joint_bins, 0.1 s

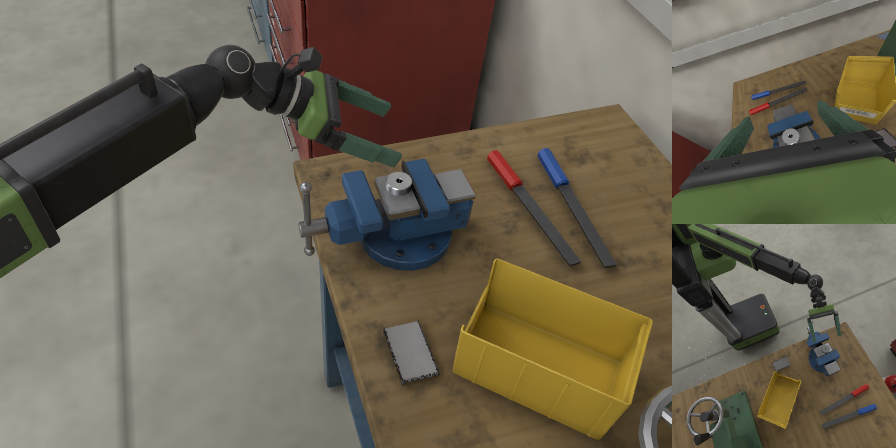R joints 56 197 -52 -51 63, 412 -814 1127, -15 -86 -48, -99 17 1, 110. Torso joints 751. Camera -307 -556 1776, 64 -16 -75, -25 -97 -1

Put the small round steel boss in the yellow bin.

128 128 128 128 128 255 120
